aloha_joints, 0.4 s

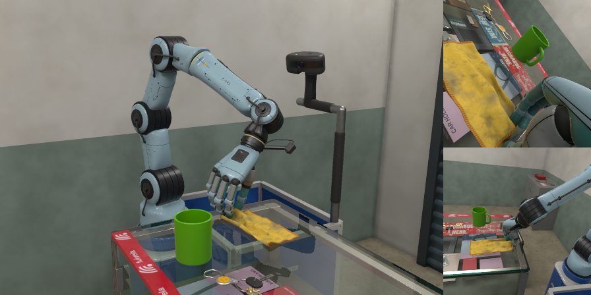R joints -106 -12 30 98 -41 72 93, 239 487 919, 8 -15 -98, 90 44 0, 29, tips 18 32 148, 25 79 149, 5 79 149, -15 80 145, -33 82 130. Camera 804 1464 1370, -46 -85 -25, -88 48 0
[-1.854, -0.210, 0.519, 1.712, -0.710, 1.256, 1.619, 0.25, 0.018, 0.032, 0.148, 0.025, 0.079, 0.149, 0.005, 0.079, 0.149, -0.015, 0.080, 0.145, -0.033, 0.082, 0.130]

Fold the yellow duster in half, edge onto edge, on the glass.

[-1.839, -0.189, 0.517, 1.693, -0.690, 1.295, 1.656, 0.34, 0.018, 0.028, 0.148, 0.026, 0.088, 0.150, 0.005, 0.083, 0.149, -0.015, 0.084, 0.145, -0.033, 0.086, 0.130]
